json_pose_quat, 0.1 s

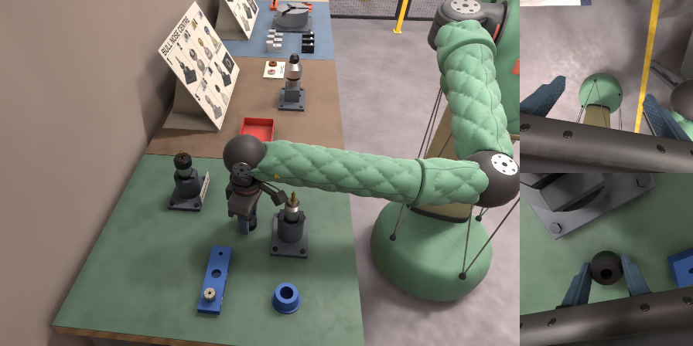R 762 -635 14, 0 0 -100, 100 2 0, 41. L 636 77 278, 0 0 -100, 0 -100 0, 110. Camera 1250 -420 677, -68 -26 -69, -35 94 -1
{"right": {"position": [0.762, -0.635, 0.014], "rotation": [0.002, -0.701, -0.713, 0.002], "gripper": 0.041}, "left": {"position": [0.636, 0.077, 0.278], "rotation": [0.001, -1.000, 0.000, 0.001], "gripper": 0.110}}

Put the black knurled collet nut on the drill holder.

{"right": {"position": [0.761, -0.636, 0.017], "gripper": 0.031}}
